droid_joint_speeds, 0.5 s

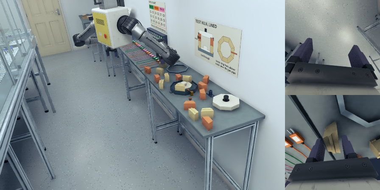R joints 38 32 -68 116 47 -98 -85, 377 -107 903, 0 0 -100, -40 -92 0, 46. L joints -52 44 32 121 52 -81 31, 170 522 882, 0 0 -100, 50 -87 0, 94. Torso joints 447. Base. Camera -732 -1691 1636, 42 77 -48, 84 -53 -12

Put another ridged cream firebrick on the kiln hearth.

[-0.02, 0.00, -0.02, -0.04, -0.02, 0.04, -0.02, 0.61, 0.00, 0.00, 0.00, 0.00, 0.00, 0.00, 0.00, 0.00, 0.000, 0.000, 0.000, 0.000]
